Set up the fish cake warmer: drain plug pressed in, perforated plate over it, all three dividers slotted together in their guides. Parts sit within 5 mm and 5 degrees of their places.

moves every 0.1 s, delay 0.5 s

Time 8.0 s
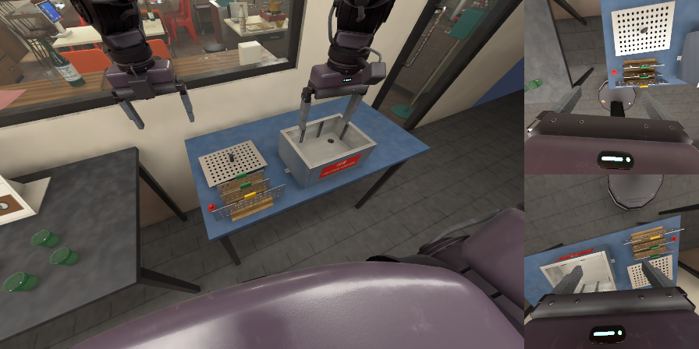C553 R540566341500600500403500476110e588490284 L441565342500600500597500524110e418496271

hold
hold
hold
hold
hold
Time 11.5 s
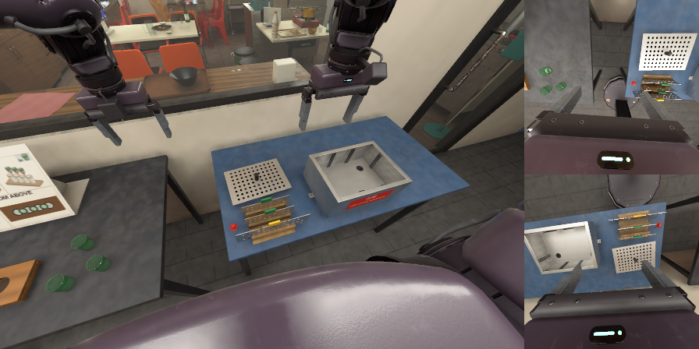C553 R540566340500600500403500476110e590490282 L424574335500600500597500524110e408495261

L470514487
L475511490
L481508492
L488506494
L494503496
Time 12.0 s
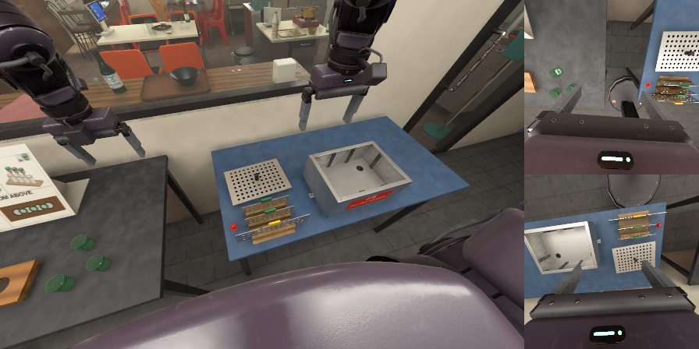C553 R540566340500600500403500476110e590490282 L405584327500600500597500524110e396500253

hold
hold
hold
hold
hold
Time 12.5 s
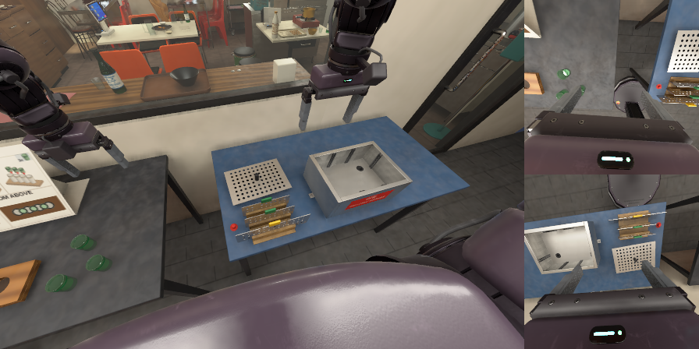C553 R540566340500600500403500476110e590490282 L393590323500600500597500524110e390505248

L501498498
hold
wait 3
R502499498500501500500
R505499497499503501500
R509499495499504502500
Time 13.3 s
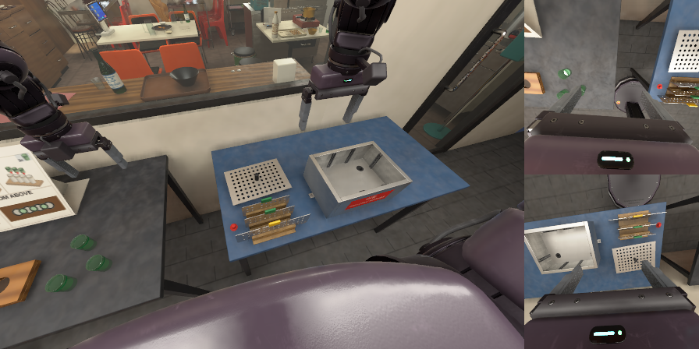C553 R540566340500600500403500476110e590490282 L393589322500600500597500524110e390505248

R512499494499506503500
R515498492498508503500e510503492
R516499490497509504500e511503490
R516500488497510505500e515506489
R517501486496512506500e519509489
R517502483494513507500e520512488
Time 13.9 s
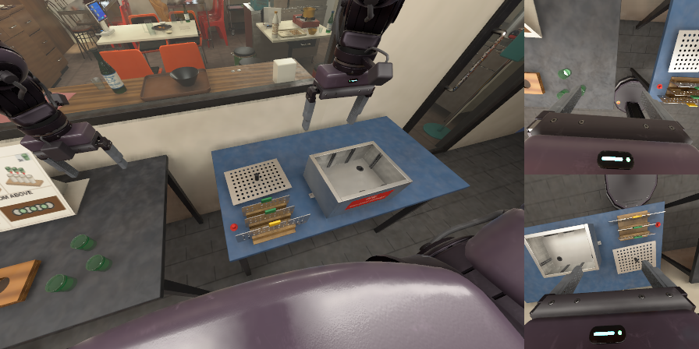C553 R544565339497600499402497482110e594492281 L393589322500600500597500524110e390505248

R515504481493513508500e521515488
R513505479492513509500e523518487
R509507476491513511500e523521487
R504508474489513512500e523525488
R500509474488511512500e522529491
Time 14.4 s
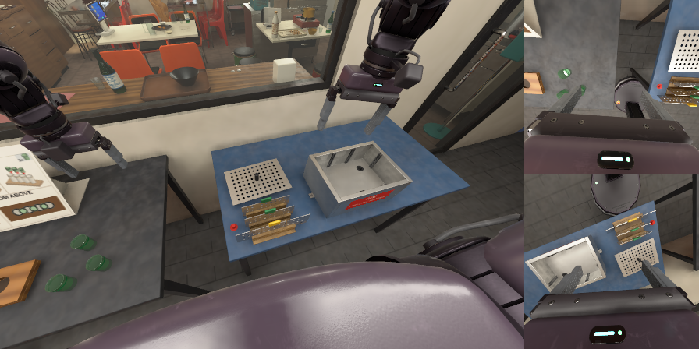C553 R551566333487599494401487501110e602495275 L393589322500600500597500524110e390505248

R495510474488509513500e520532493
R489510475488506514500e519536496
R484509478488503515500e516540502
R481509482490500516500e512541505
R478509488493497517500e508544510
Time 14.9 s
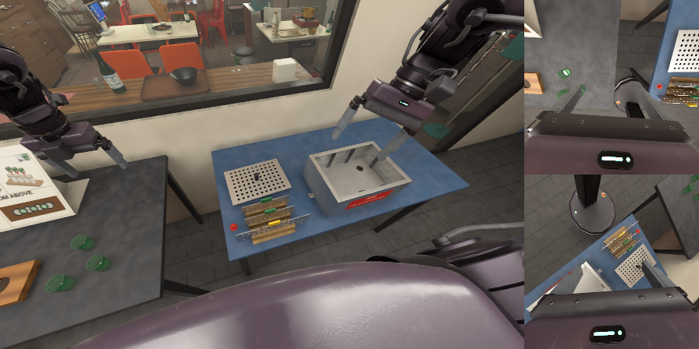C553 R556570320462591481410469532110e618511265 L393589323500600500597500524110e390505248

R475509493496495517500e504543514
R471509498499492517500e498543518
R467510501503490517500e494544525
R462512503504489518500e488547530
R453510503507485519500e480545539
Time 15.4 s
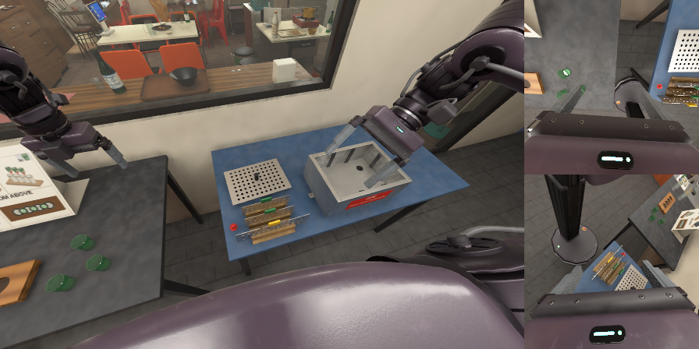C553 R548575311439572468422454543110e625529265 L393589323500600500597500524110e390505248

R451510501508484516500e474538540 L500500499
R450509498509485514500e472528539
R448508493509484512500e467522540
R447508488510483510500e462515541
R447508484511481509500e457508541
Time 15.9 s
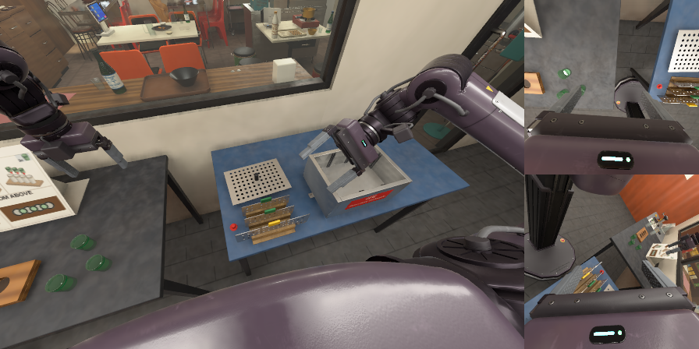C553 R527581312425548455437427526110e622557280 L393589323500600500597500524110e389505248

R449509480512481507500e454502540
R452511477513481505500e453495536
R456514475514480503500e451487533
R462517474515480501500e450482529
R467519475516480500500e450479523
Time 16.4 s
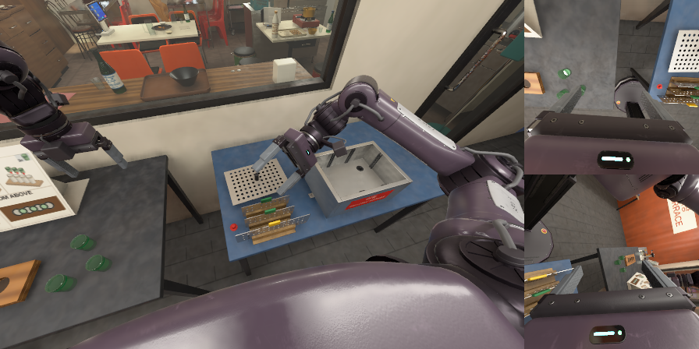C553 R502586308432542440450413496110e608567297 L393589322500600500597500524110e390505248

R473522477517480499500e450475518
R480525480518481498500e452471515
R486526484518481497500e454469509
R491527490518482496500e455472505
R495527496518483496500e458471499
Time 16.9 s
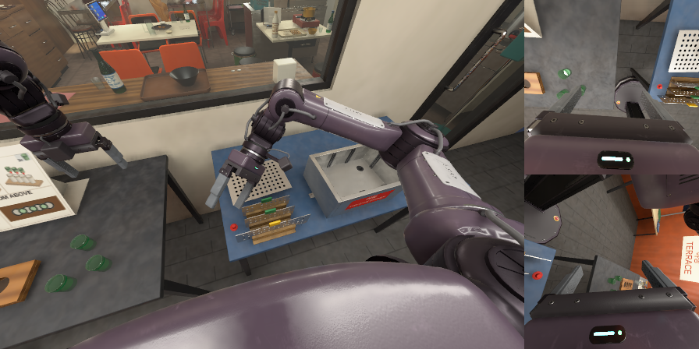C553 R477594296455555429466417457110e582563317 L393589322500600500597500524110e390504248

R499527502518483495500e459469496
R502525508519484495500e462471493
R504522512518485495500e465472490
R506519516517486494500e467475488
R507516519517487494500e470478487
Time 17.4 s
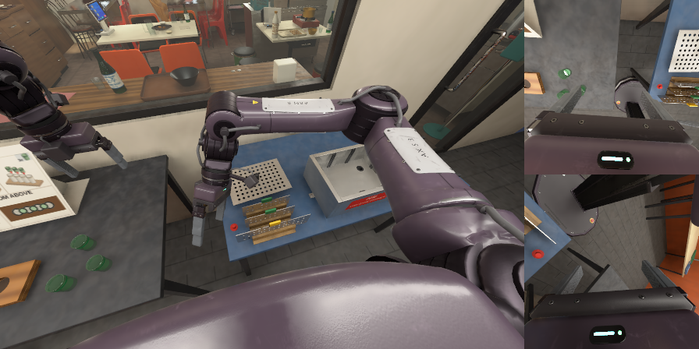C553 R468609288484579441485439422110e556548323 L393589322500600500597500524110e390505248

R507512521515488494500e473482487
R507509522514490495500e476483486
R507507522513491495500e479484486
R507504520512492495500e481487487
R505502519510493496500e485490489
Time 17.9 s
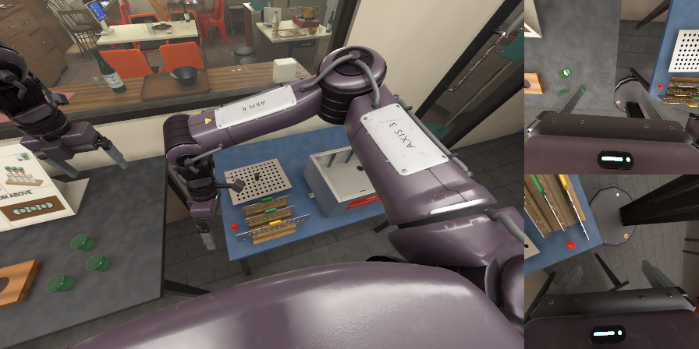C553 R469622294508595470506469405110e536532319 L394589322500600500597500524110e391504248

R505501516508494497500e487492490
R504500513507495497500
R503499509505497498500
R503499505503498499500
R502499502
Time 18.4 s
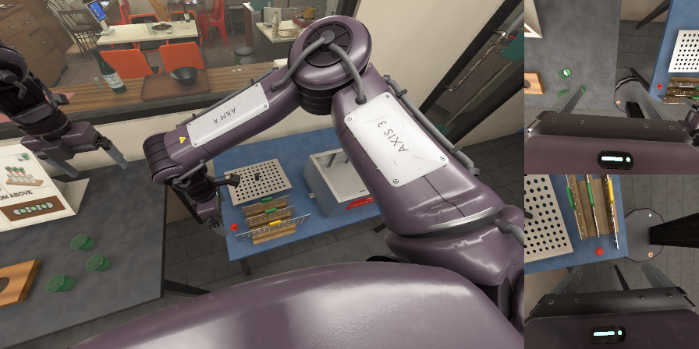C553 R472627307521598496522491403110e524523312 L394589322500600500597500524110e391504248

R502499500
hold
hold
hold
hold
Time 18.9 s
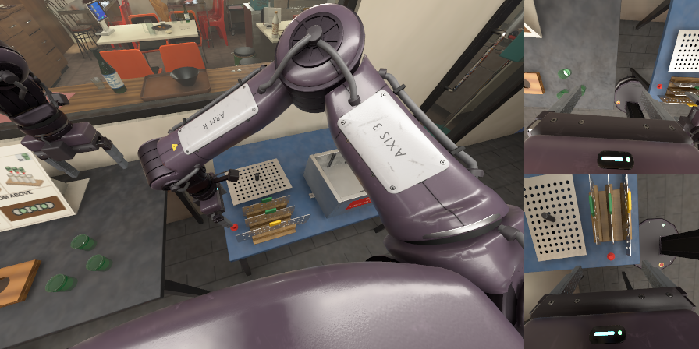C553 R473627313525597507529500404110e520520309 L394589322500600500597500524110e391504248

hold
R502499498
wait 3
R502506499501500500460
R502513500501500500460
R501521500500500500460
R501528501
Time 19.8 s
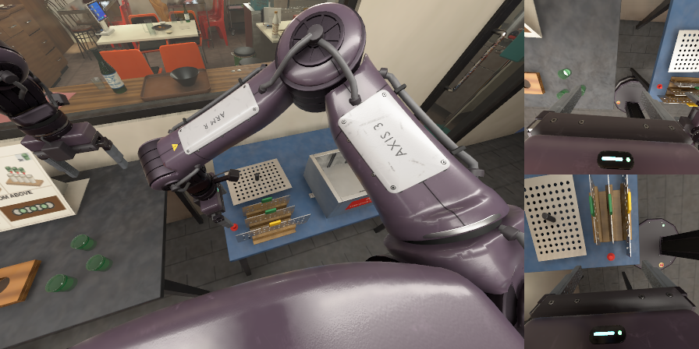C553 R473627312525597507528500404110e520520309 L394589322500600500597500524110e391504248

R501533500500500500460e494527505
R501536500500500501460e494532505
R501537501500500501463e496535505
R501535501e497536504
R502530500e498532502
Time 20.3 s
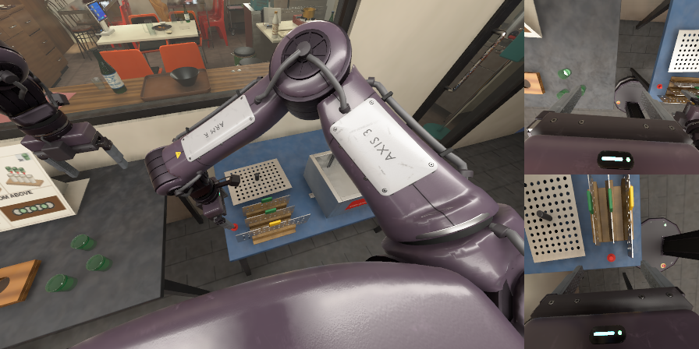C553 R473636313525596507528500404091e517526310 L394589322500600500597500524110e391504248

R502525499e498528500 Le502500504
R501519500e497520499
R501513500e496512498
R501507500e497508499
Re499503499
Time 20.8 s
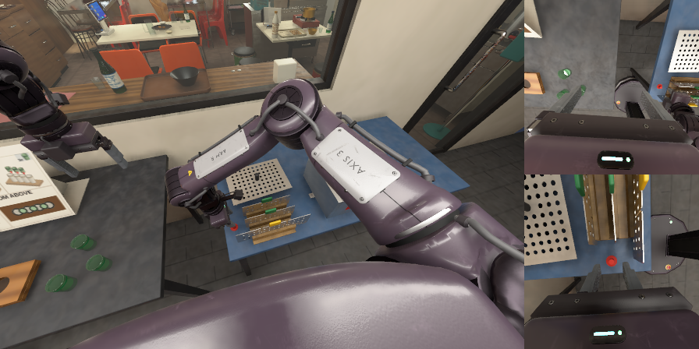C553 R473655313525597507528499404040e516544312 L394589322500600500597500524110e391504248

hold
hold
R502503499
R501507499
R501511499e497513498
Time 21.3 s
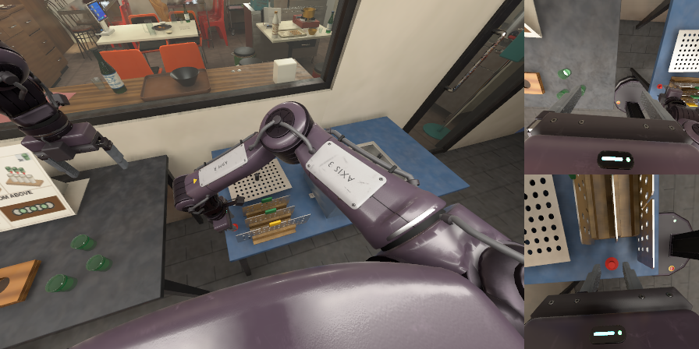C553 R473662314525597507528500404040e515550312 L394589322500600500597500524110e391504248

R502513499e499519499
R502514499e499518498
R502513500e497515497
R501510500e498511497
R502507499e499510498
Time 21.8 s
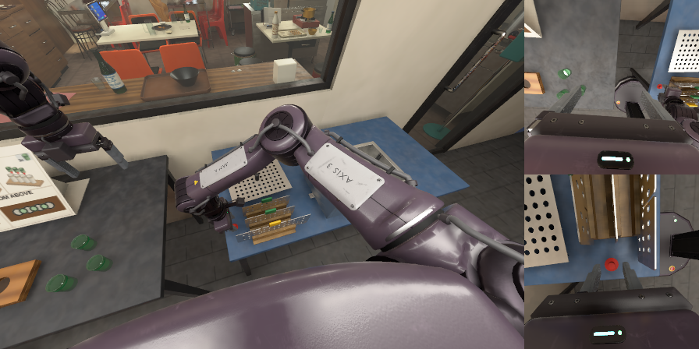C553 R473665314525597507528500404040e515551312 L394590322500600500597500524110e391504248

Re499506499
hold
R501499500
hold
hold
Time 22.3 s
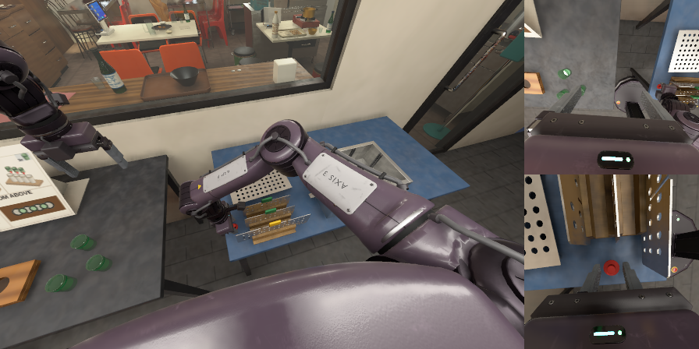C553 R474672314525597507528500404040e515560311 L394589322500600500597500524110e391504248

hold
R501499499500500500460
hold
hold
hold
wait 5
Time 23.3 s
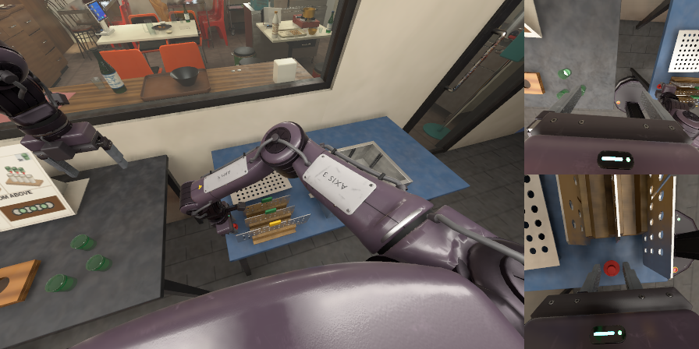C553 R474672314525597507528500404038e515560311 L394589322500600500597500524110e391504248

hold
R501491499
R501482498
R501471499
R501463500
R501456500e503469504 Le501501504
R500452499e500459500
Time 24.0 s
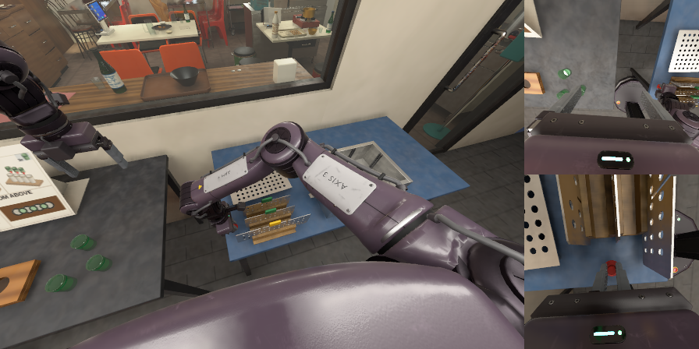C553 R474671314525597507528500404014e516559311 L394589322500600500597500524110e391504248

R501451500e502456498
R505453501e505456496
R514461503500499499500e510461497
R523470507500497500500e519472502
R532481513500495500500e528481507
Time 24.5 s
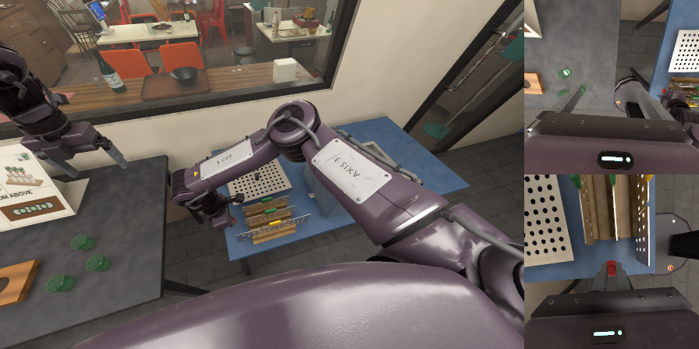C553 R473652314524597507528500404014e519543314 L394589322500600500597500524110e391504248

R539490517500494500500e532486508
R544496519500494500500e536489508
R546498519500493500500e539492507
R547499518500493499500e538491504
R547499517500493499500e540497504
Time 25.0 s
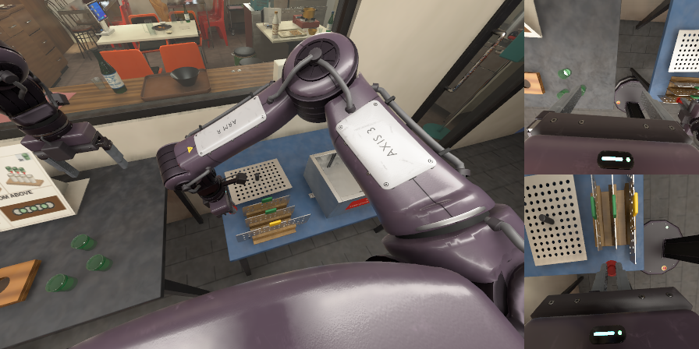C553 R479632316524597508530500405014e525526314 L394589322500600500597500524110e391504248

R546498518500493500500e543498502
R546497520500493500500
R545497520500493500500
R545498520500493500500e542502494
R546499520500493500500e545508493
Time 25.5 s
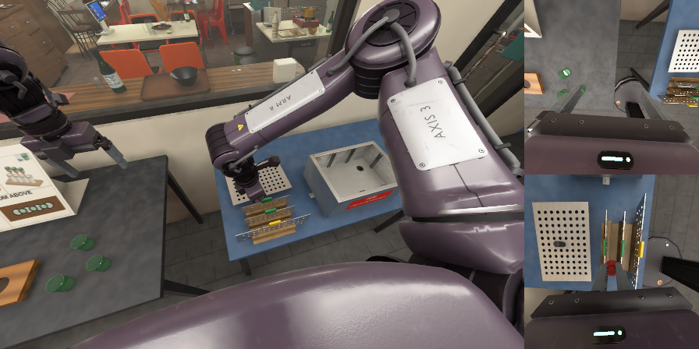C553 R502629326523597511542500409014e546519317 L394589322500600500597500524110e390504248

R547499519501493500500e545513491
R546500519501494500500e544516489
R545501520500494500500e540517487
R546500520500493499500e540519484
R546499520501493499500e538519481
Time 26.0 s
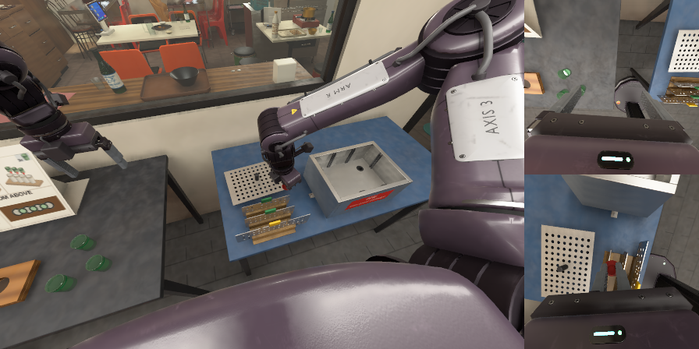C553 R529628339521597514555500417014e576518315 L393589322500600500597500524110e390504248

R546498521501493500500e534517479
R545496522500493500500e527515481
R545496521500493499500e523515482
R545498520500493499500e518513484
R545498521500493500500e515514486
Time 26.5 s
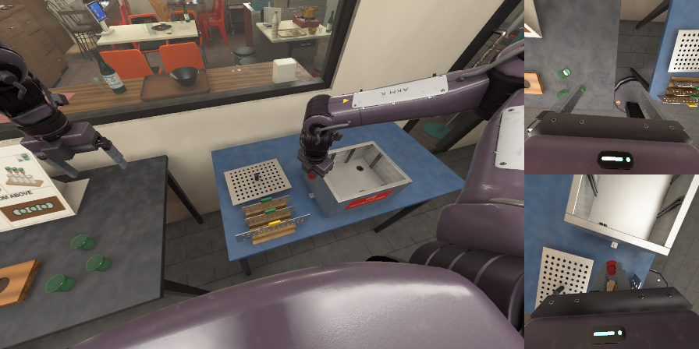C553 R552629349520597516565500424014e595526308 L393589322500600500597500524110e390504248

R545497521501493500500
R545498519501493500500
R543498518501493500500
R543498517500493499500
R542498517500493499500
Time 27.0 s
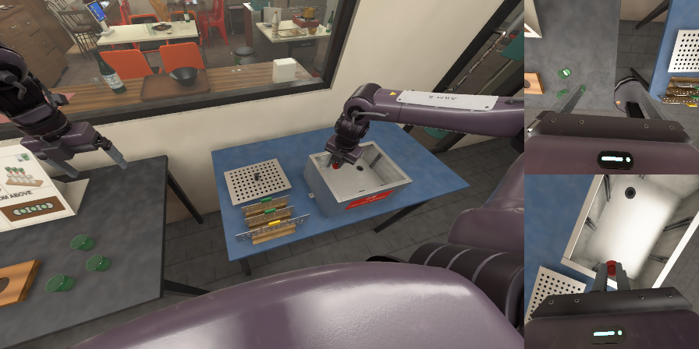C553 R580628362517597519575500434014e613536295 L393589322500600500597500524110e390504248

R537497516501493500500e499507503
R531497513501495500500e498507504
R524498508500496499500e496503506
R517497505
R508498502501499500500
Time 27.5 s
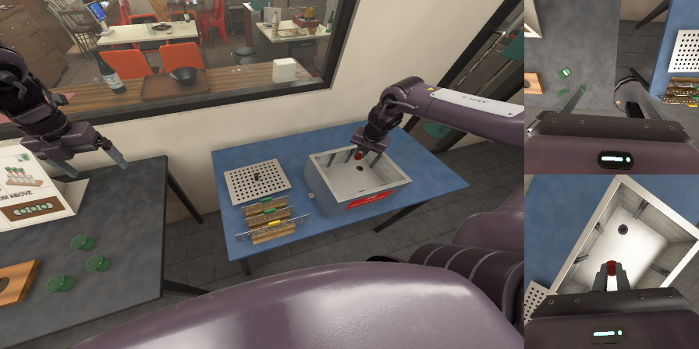C553 R605627373514597521583500445014e616539291 L393589322500600500597500524110e390504248

hold
hold
hold
hold
hold
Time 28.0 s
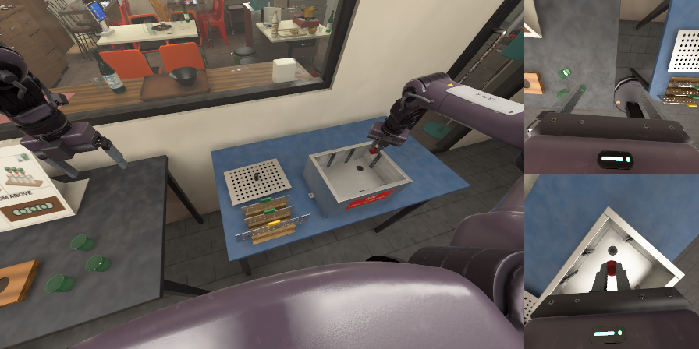C553 R618627379513597522587500451014e615541291 L393589322500600500597500524110e389504248

R498498499
R497498499
hold
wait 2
R500504499
R501510501
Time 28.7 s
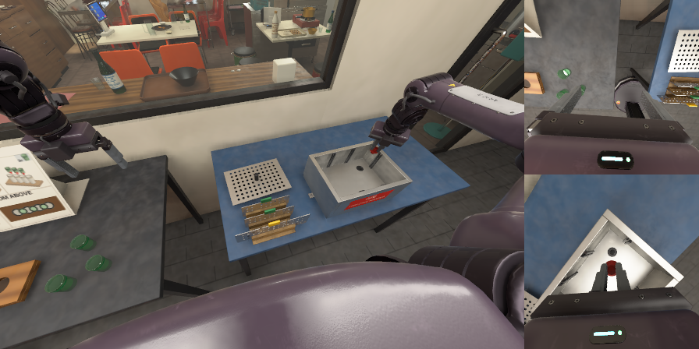C553 R618627379512597523588500452014e616541291 L393589322500600500597500524110e390504248

R502517503
R503523505
R504528506
R505530506
R503530505
R502529503
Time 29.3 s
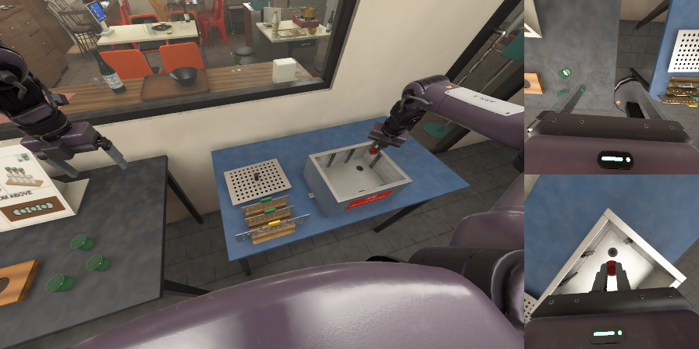C553 R619629380512597523587500452014e615542292 L393589322500600500597500524110e390504248

R501526501
R500522499
R499516498
R499511497
R499505498
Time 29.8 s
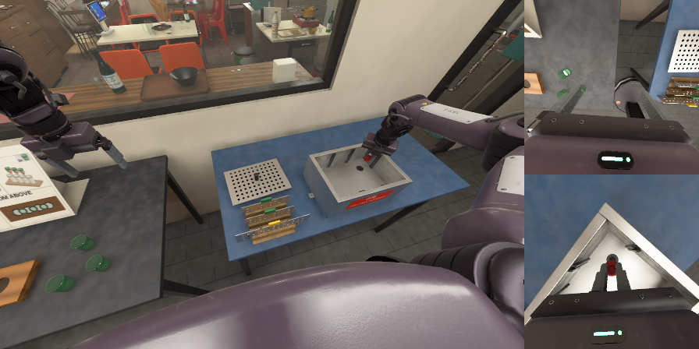C553 R621647384512597522588500452014e609549300 L393589322500600500597500524110e390504248

hold
hold
R499500499
R500501500
R500502500
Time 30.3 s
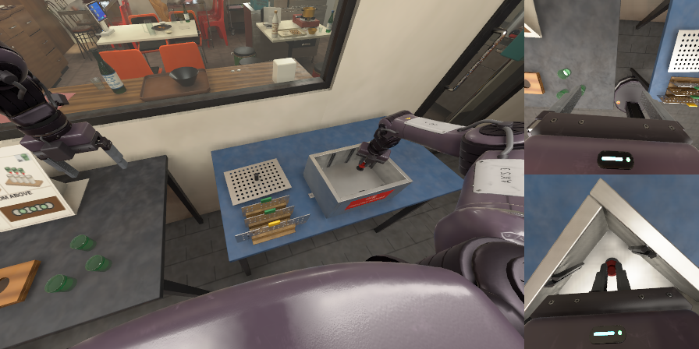C553 R622657384512597523588500452014e606553302 L393589322500600500597500524110e390504248

R500501499
R500500499
hold
hold
hold
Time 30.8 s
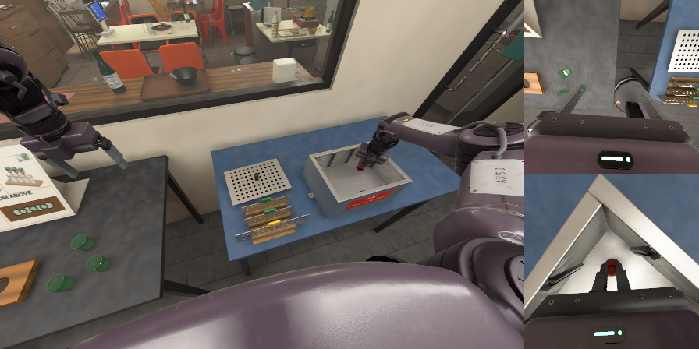C553 R622658385512597523588500452014e606554303 L393589322500600500597500524110e390504248

R499499499
R500500499
R499501499
R499502498
R499502498
R499503499
R499504499
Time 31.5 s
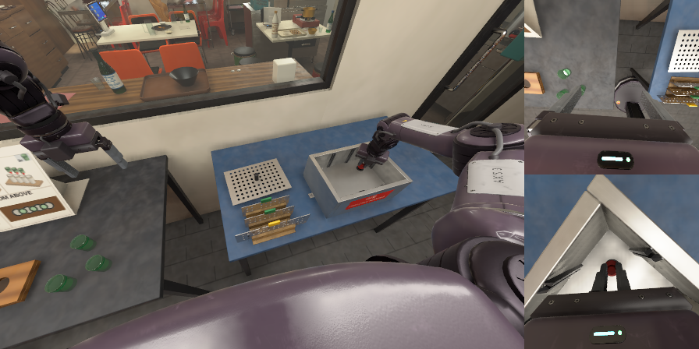C553 R622659385512597523588500452014e605554303 L393589322500600500597500524110e390504248

R500504499
R500503499
R499502499
R499502499
hold
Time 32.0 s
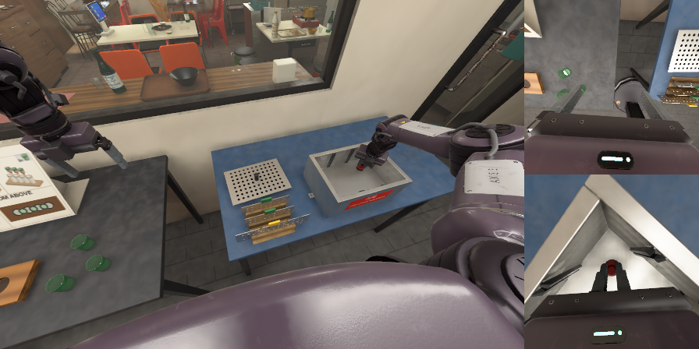C553 R622661385512597523588500452014e604556304 L393589322500600500597500524110e390504248

R499502499
hold
hold
R499503500
R499504500
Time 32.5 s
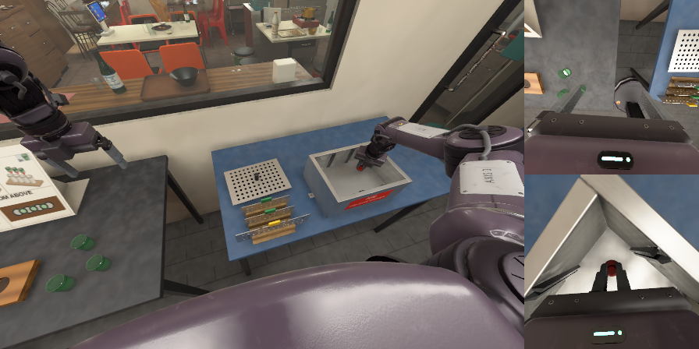C553 R622662385513597523587500452014e604556305 L393589322500600500597500524110e390504248

R499505499
R499506499
R499507499
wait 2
R499506499
R499505499
R499503499
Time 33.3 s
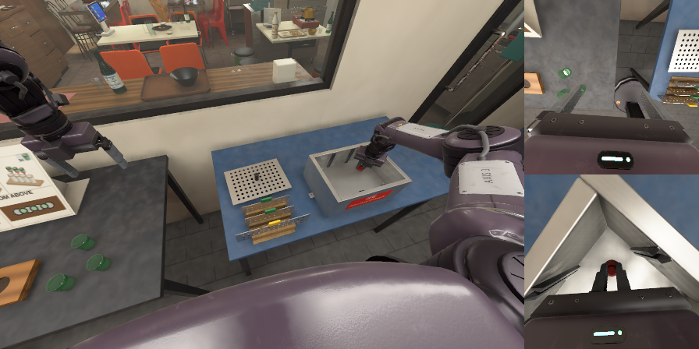C553 R622662385513596523587500451014e604557305 L393589323500600500597500524110e390505249

R499501499
R499500499
R499498499
R499497499
hold
R498496499
hold
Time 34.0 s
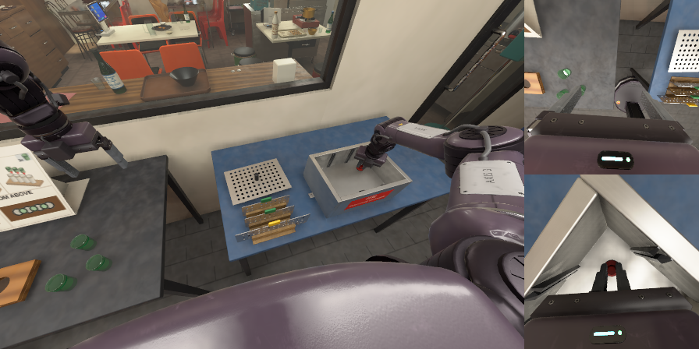C553 R622662385513597523587500451014e604556305 L393589323500600500597500524110e390504249

hold
R498496499500500500526
hold
hold
hold
